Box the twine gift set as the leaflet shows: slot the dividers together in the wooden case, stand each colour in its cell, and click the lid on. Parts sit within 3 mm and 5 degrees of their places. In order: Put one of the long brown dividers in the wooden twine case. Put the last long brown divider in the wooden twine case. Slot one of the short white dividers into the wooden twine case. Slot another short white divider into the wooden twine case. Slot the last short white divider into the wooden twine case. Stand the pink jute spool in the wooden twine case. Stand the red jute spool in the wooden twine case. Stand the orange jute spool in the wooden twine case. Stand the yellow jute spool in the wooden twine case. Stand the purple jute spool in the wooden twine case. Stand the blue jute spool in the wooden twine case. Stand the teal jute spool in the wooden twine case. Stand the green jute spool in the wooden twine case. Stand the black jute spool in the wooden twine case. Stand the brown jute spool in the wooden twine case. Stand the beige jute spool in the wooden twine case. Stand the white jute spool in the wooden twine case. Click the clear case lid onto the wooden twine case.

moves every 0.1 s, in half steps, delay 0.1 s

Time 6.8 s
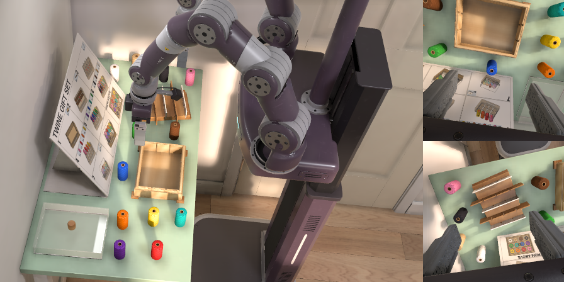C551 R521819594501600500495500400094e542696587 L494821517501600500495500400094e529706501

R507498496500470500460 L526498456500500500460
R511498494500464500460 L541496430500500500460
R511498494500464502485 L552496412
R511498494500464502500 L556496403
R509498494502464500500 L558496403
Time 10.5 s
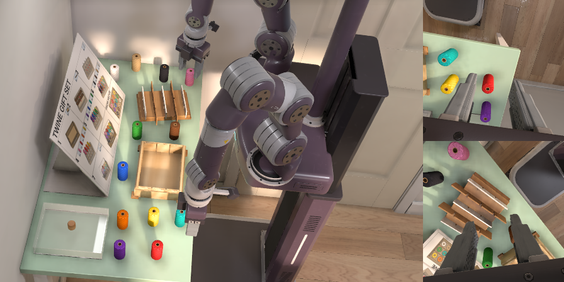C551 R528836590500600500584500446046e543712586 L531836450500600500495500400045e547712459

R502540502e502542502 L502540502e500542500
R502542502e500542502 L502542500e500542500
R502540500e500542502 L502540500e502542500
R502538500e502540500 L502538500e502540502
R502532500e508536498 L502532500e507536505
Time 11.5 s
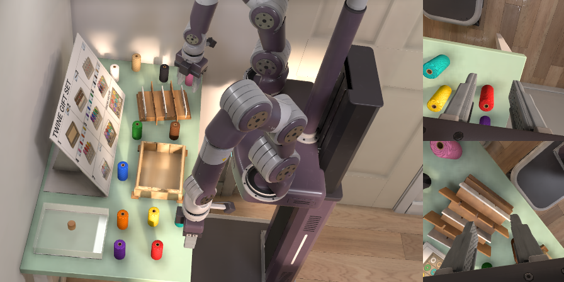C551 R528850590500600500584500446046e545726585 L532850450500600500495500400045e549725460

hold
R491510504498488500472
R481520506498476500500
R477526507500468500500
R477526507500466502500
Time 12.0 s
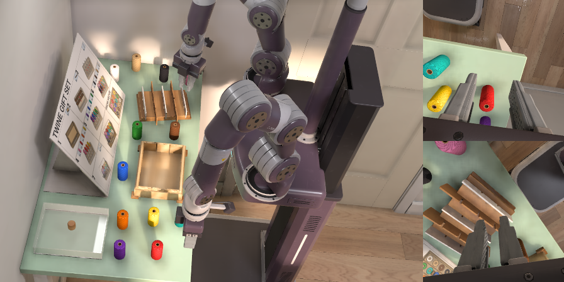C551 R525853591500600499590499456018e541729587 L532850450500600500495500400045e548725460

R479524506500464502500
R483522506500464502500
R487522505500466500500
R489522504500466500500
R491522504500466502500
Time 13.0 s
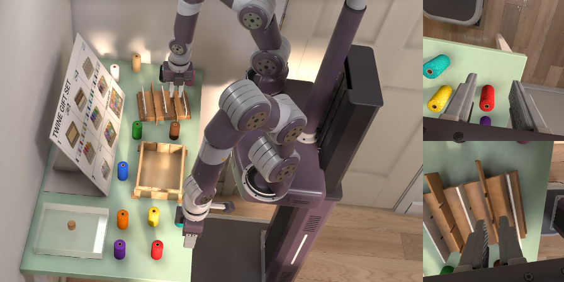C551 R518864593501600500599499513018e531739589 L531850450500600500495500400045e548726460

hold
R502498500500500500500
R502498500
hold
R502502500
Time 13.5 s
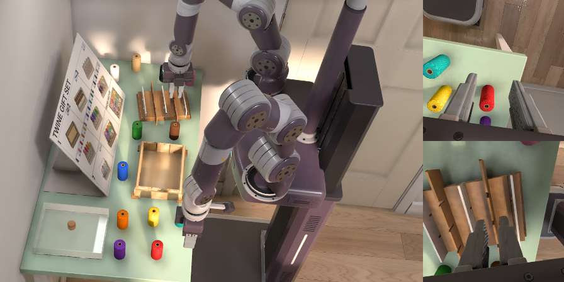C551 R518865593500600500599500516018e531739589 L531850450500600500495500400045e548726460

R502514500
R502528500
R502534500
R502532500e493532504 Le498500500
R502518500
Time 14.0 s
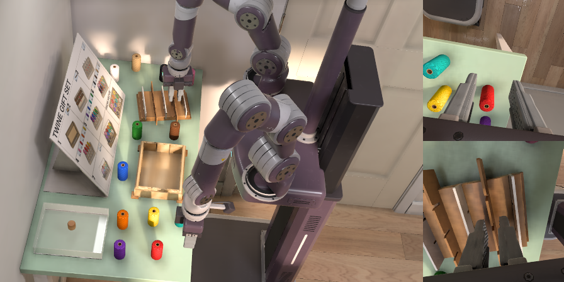C551 R518870593500600500599500516018e527745590 L531850450500600500495500400045e548725460

hold
R502498502
R502500502500500500482
hold
hold
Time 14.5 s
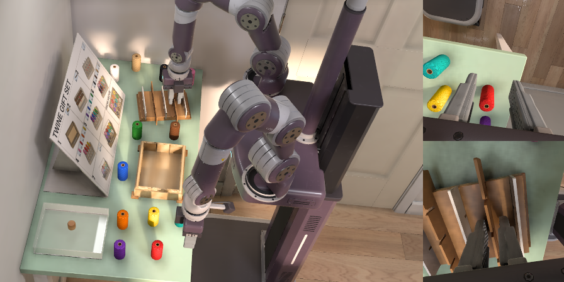C551 R518872593500600500599500516016e528746590 L532850450500600500495500400045e548725460

R502498500
R502494500
R500476500e504478499 Le502500500
R500452500e511456496 Le504500499
R501426496
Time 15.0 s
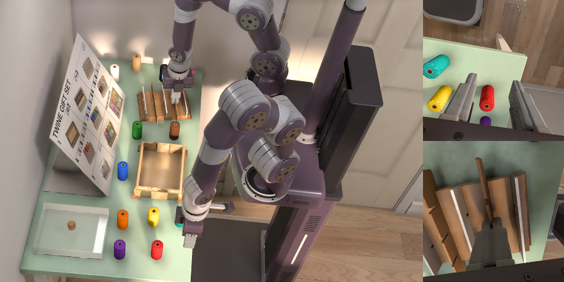C551 R518870593500600500599500516002e528745590 L531850450500600500495500400045e548726460

R499412486500502500500
R495426454498504500500
R488454421498508498500
R484480399498508498500
R480492392498508500500
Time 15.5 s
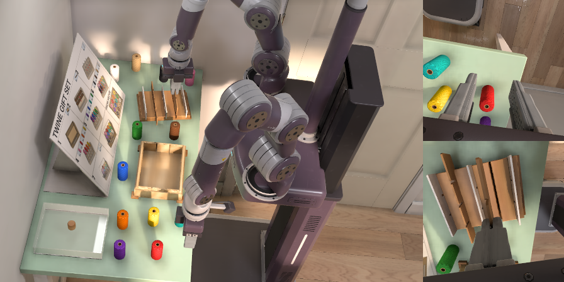C551 R516853582500600500599500512002e537730577 L532850450500600500495500400045e548726460

R482498391498508500500
R482500391496508499500
R482500391496508499500
R484500391496508501500
R484500389498508500500
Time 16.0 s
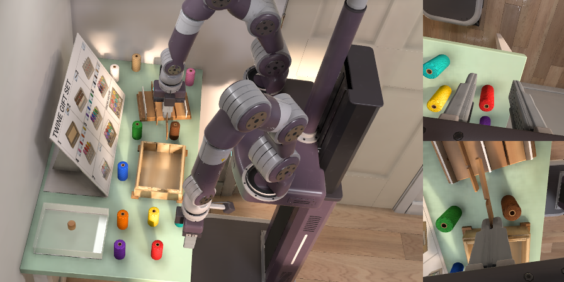C551 R511852555500600501600500505002e536731559 L531850450500600500495500400045e548726460

R484500389498508500500
R484500391496508499500
R483502397496506501500
R486520413498506500500 L502498502
R491536436498506500500
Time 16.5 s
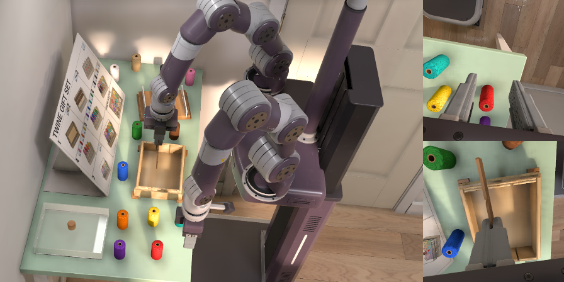C551 R506853528500600501600500499002e535737544 L531850450500600500495500400045e548726460

R497542466
R500536490498502500500
R502522500498502500500
hold
hold
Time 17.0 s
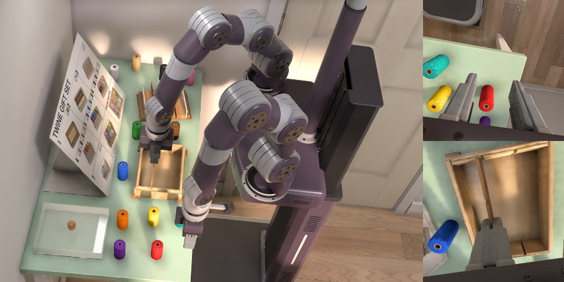C551 R505861521500600500600500496002e532743539 L531850450500600500495500400045e548726460

hold
hold
hold
R501498504
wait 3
R505500503
R507500505500498500500
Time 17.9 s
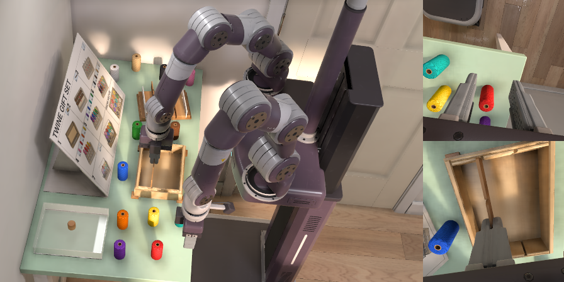C551 R505861521500600500600500496002e532743540 L532850450500600500495500400045e548726460

R507502507
R505506505
R503508504
R502508502
R502510502
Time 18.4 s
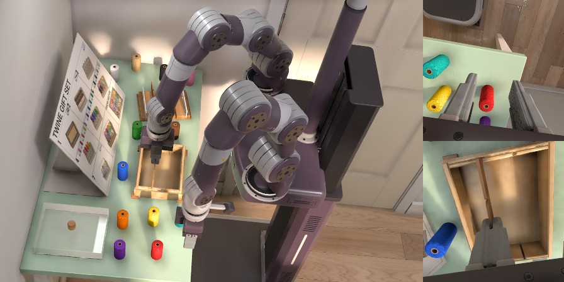C551 R506863522500600500600500497002e532744539 L532850450500600500495500400045e548726460

R502512502
R502498502500500500500
R502494502
hold
hold
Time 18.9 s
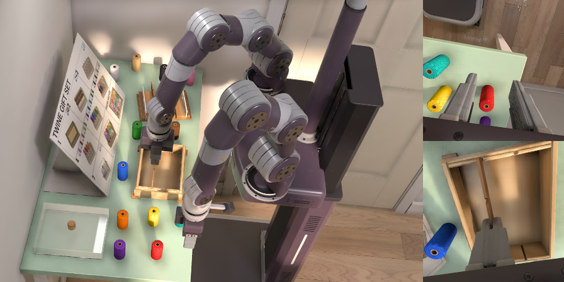C551 R506863522500600499600500497002e531744539 L532850450500600500495500400045e548726460

hold
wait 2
R503500504
R503502504
R503504504
R503504504502500500500
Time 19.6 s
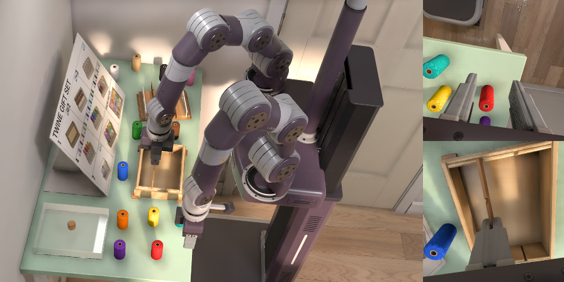C551 R506864522500600499600500496002e531744539 L532850450500600500495500400045e548726460

R503504504
hold
hold
hold
R502506502
R502516502
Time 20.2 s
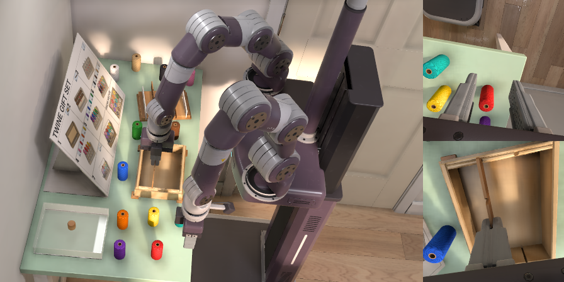C551 R506865522500600500600500497002e531745539 L532850450500600500495500400045e548726460

R502528502
R502534502
R502530502
R502518502498500500516
hold
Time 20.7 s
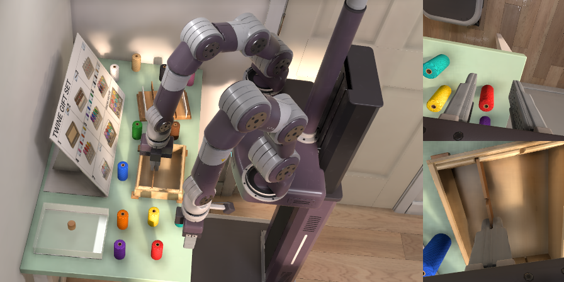C551 R506872522500600500600500496014e528751537 L531850450500600500495500400045e548726460

hold
hold
hold
hold
R502476502
R501450506
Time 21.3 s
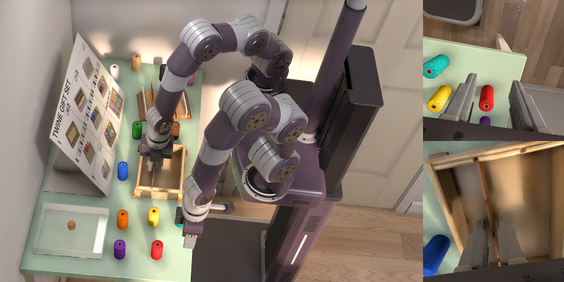C551 R506871522500600499600500496018e528750538 L531850450500600500495500400045e548726460

R500430522500496500500
R499426547502492500500
R497446576502492500500
R496472599502492500500
R494492611502492500500
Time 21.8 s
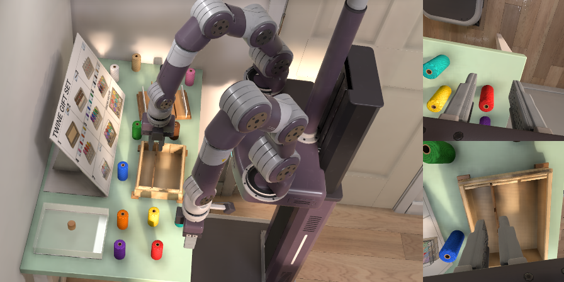C551 R505857533500600499600500501018e533739546 L532850450500600500495500400045e548726460

R494498613502492500500
R495500615502492500500
R494498613502492500500
R496500613502494500500
R496500613502494502500
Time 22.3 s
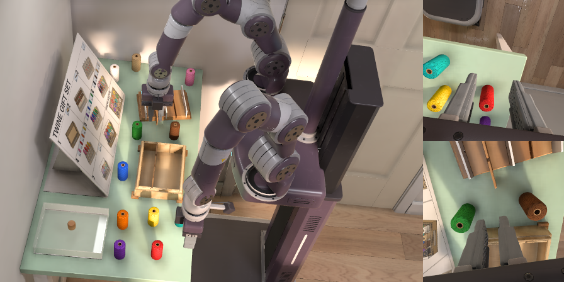C551 R503857564500600499600500509018e530736568 L532850450500600500495500400045e548726460

R497500615504492501500
R496502611504492501500
R496514593504492499500
R500530569502494500500
R500536539502494500500
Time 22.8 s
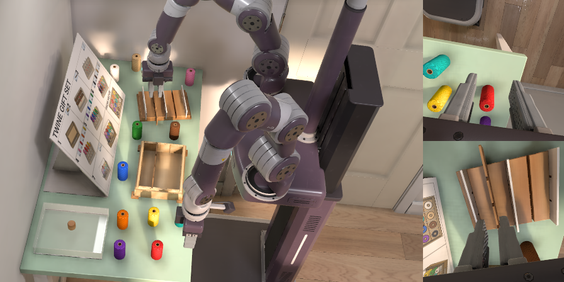C551 R502859587500600499599500515018e529737582 L532850450500600500495500400045e548726460

R501532514
R500518502
hold
hold
hold
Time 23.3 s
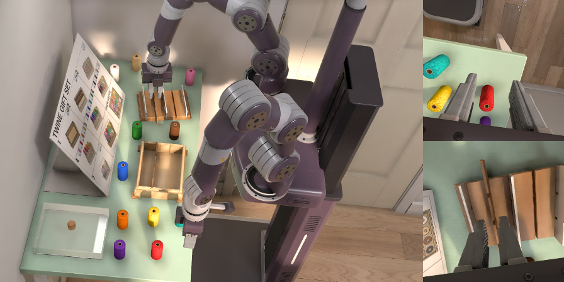C551 R502864590500600500599500517018e526742586 L532850450500600500495500400045e549726460

R504514499
R504530499
R504538499
R502532502
R502518502
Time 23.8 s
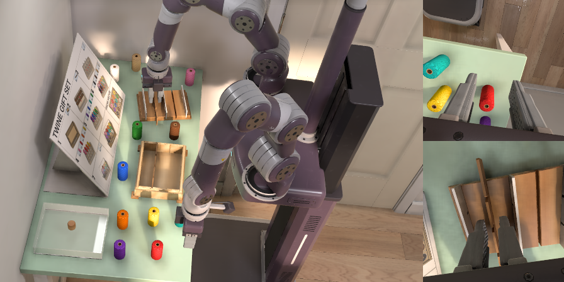C551 R502871590501600500599499517018e522748586 L531850450500600500495500400045e548726460

hold
hold
R502498500500500502482
hold
hold
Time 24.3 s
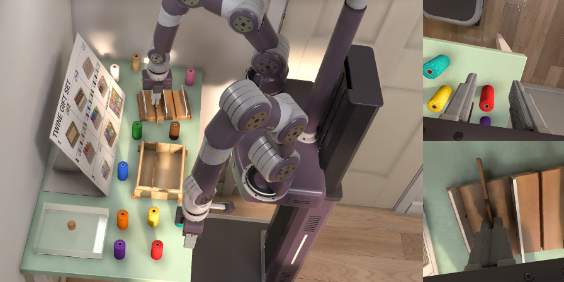C551 R502872590500600500599500517002e522748586 L532850450500600500495500400045e548726460

hold
R502494500
R502474500
R502448500
R502418498
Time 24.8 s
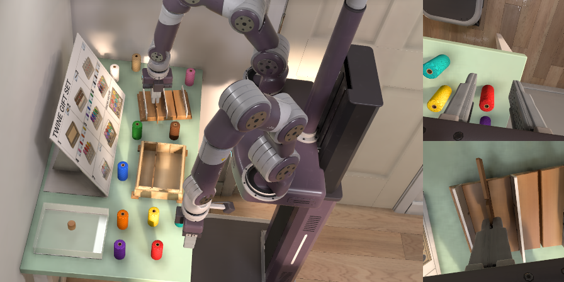C551 R502869590500600500599500517002e523747586 L531850450500600500495500400045e548726460

R503402487500502500500
R510424451500504498500
R519460412500508498500
R523486391500508498500
R526496385498508498500
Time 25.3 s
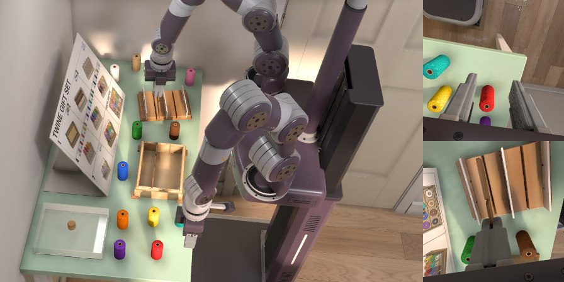C551 R505852575500600502599500512002e534732574 L532850450500600500495500400045e548726460

R525498383496510499500
R527498382496510499500
R528500384496508501500
R528500384496508501500
R526502385498508498500
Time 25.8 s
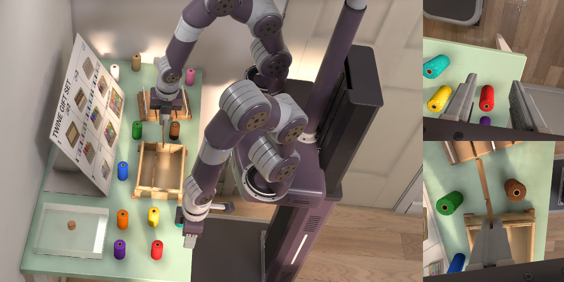C551 R511852549499600502600501505002e537731559 L532850450500600500495500400045e548726460

R526506385498508498500
R526520395496510499500
R523534412496510499500
R516540446
R507536476
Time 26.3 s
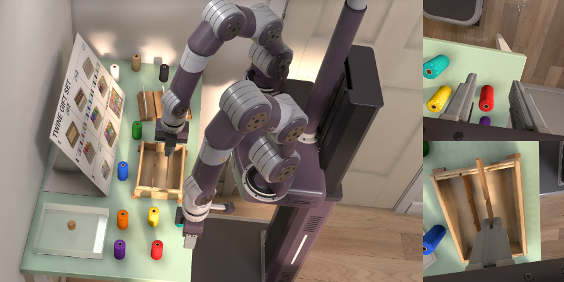C551 R516858523500600501600500497002e539738540 L532850450500600500495500400045e548726460

R503522495498502500500
R502508500
hold
hold
hold
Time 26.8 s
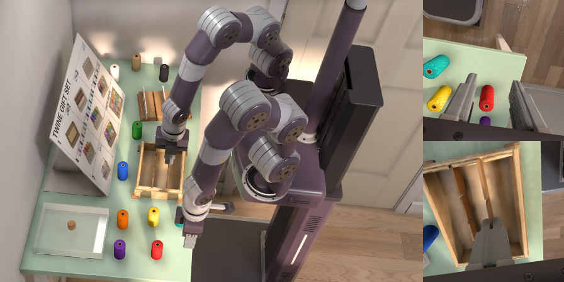C551 R517861522500600501600500496002e538740538 L532850450500600500495500400045e548726460

R502502502
R502506502
R502508502
R502508502
R502508502
R500510502
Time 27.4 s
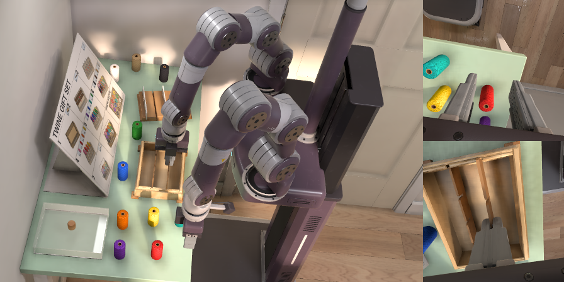C551 R517863522500600501600500496002e537742538 L532850450500600500495500400045e548726460

R502498502
hold
hold
hold
hold
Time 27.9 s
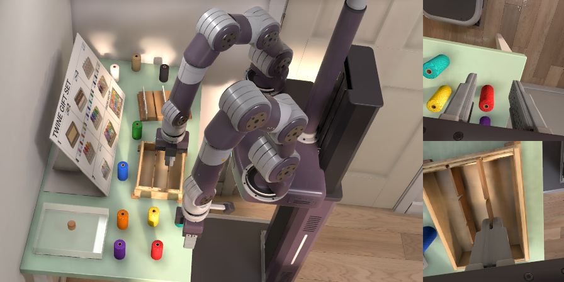C551 R517863521500600501600500497002e537742537 L532850450500600500495500400045e548726460

hold
hold
R501502504
R501506504
R501508504
R503510504
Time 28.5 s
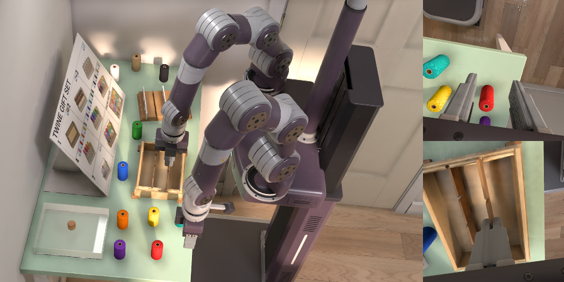C551 R516864522500600500600500496002e537742538 L532850450500600500495500400045e548726460

R503510504
R500498502502500500500
R500494500
hold
hold
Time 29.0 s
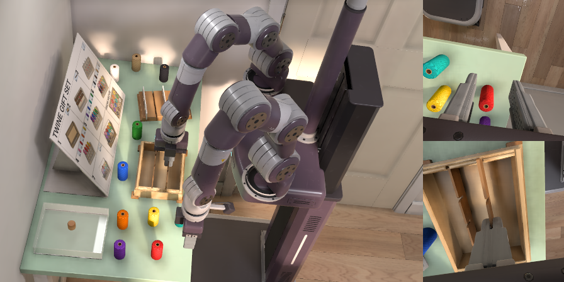C551 R516864522500600500600500496002e536742538 L532850450500600500495500400045e548726460

hold
hold
R503506504
R505516503
R505534503
R502548502
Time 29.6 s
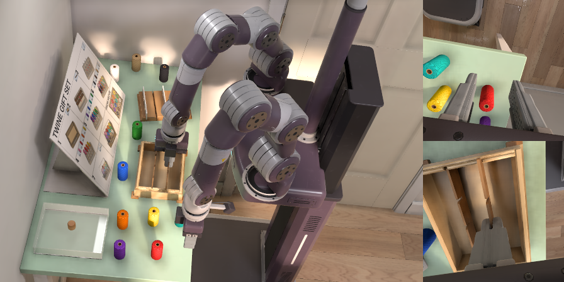C551 R516866522500600499600500496002e536743538 L532850450500600500495500400045e548726460

R502540500
R504530501498498500516
R502516502
hold
hold
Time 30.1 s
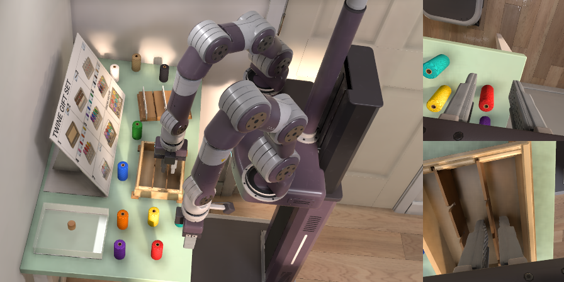C551 R516873522500600501600500497018e533750534 L531850450500600500495500400045e548726460

hold
R502498502
hold
hold
R502474502
R503450505
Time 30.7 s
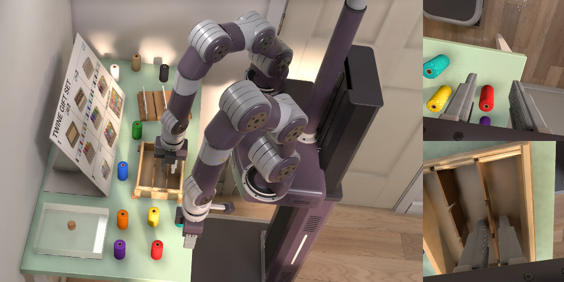C551 R517871522500600500600500497018e534748535 L531850450500600500495500400045e548726460

R506430527500496500500
R507428556500492500500
R513446583500492500500
R515470603500492500500
R516490611502492500500
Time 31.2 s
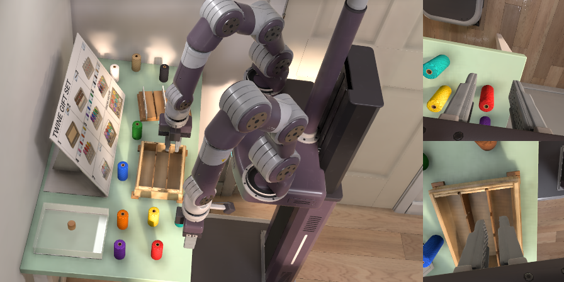C551 R519857537499600499600501502018e539735549 L532850450500600500495500400045e548726460

R517496613502492500500
R519498614502494500500
R519498614502494500500
R520500616502492500500
R520500616502492500500
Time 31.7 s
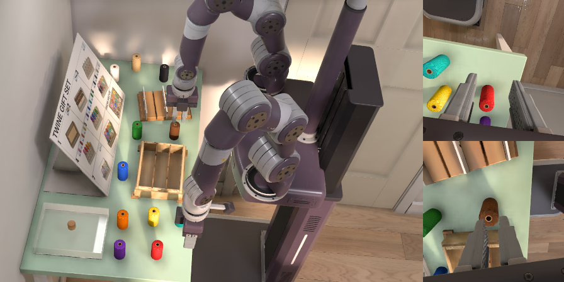C551 R522857562500600499600500508018e538732564 L532850450500600500495500400045e548726460

R520500616504494499500
R519502614504494499500
R517514603502492500500
R513526585500492500500e503526567 Le498500500
R507532554500494500500
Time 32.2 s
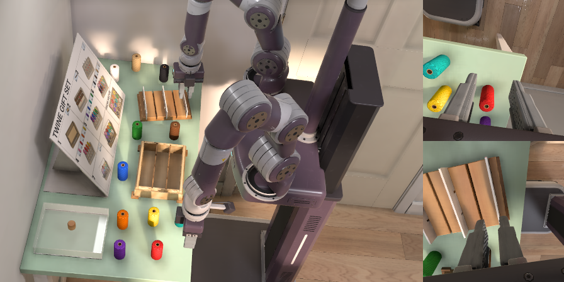C551 R527859590500600500599500515018e537733585 L532850450500600500495500400045e548726460

R503528526
R502516508500498502500
Re514508497
Re517502494
Re517502493
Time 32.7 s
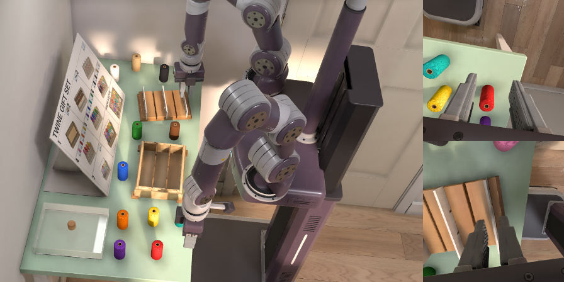C551 R527864595500600500598500517018e535738592 L532850450500600500495500400045e548726460

hold
hold
R502516500
R502532500
R502538500e468536513
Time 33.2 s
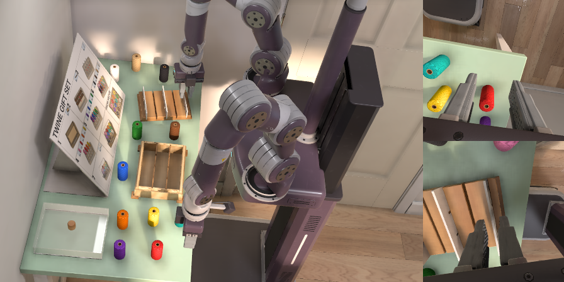C551 R527868595500600500598500517018e533741593 L532850450500600500495500400045e548726460

R502532500e471532510
R502520500e483520506
Re494508501
hold
R502498500500500500482
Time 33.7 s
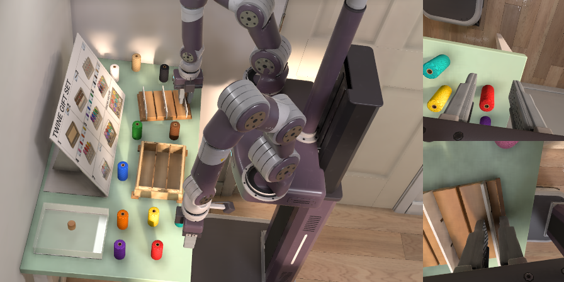C551 R527872595500600500598500517018e529746594 L532850450500600500495500400045e548725460

hold
hold
hold
R502494500
R500474500
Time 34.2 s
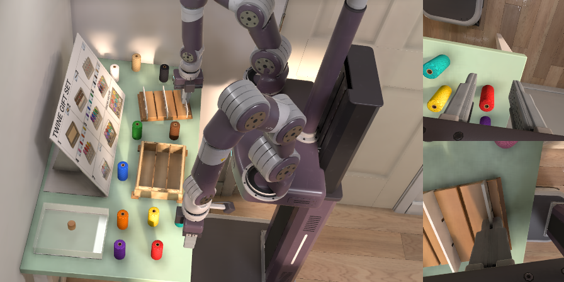C551 R527872594500600500599500517002e529746594 L532850450500600500495500400045e548725460

R500450500
R502434500500506500500
R503432495500514500500
R499440486500524500500
R497454474500534498500
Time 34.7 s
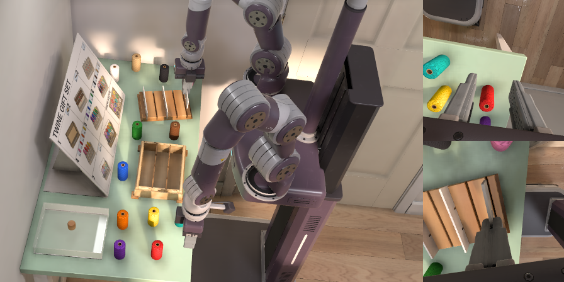C551 R527859594499600500599501511002e537734591 L532850450500600500495500400045e548725460

R492468459500538498500
R488478443498540500500
R488488431498540500500
R486494423498540500500
R486498421498538500500
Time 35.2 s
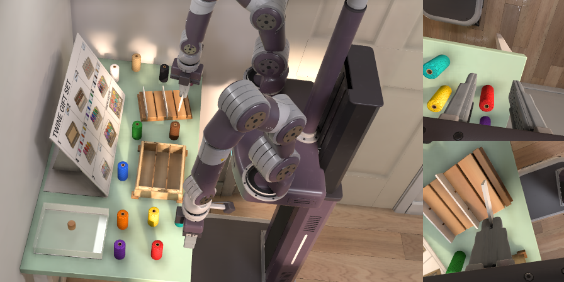C551 R525852581500600501597500477002e542728580 L532850450500600500495500400045e548725460

R488498421496538501500
R488500423496540501500
R486500423498540500500
R486500423498540500500
R486500423496540501500
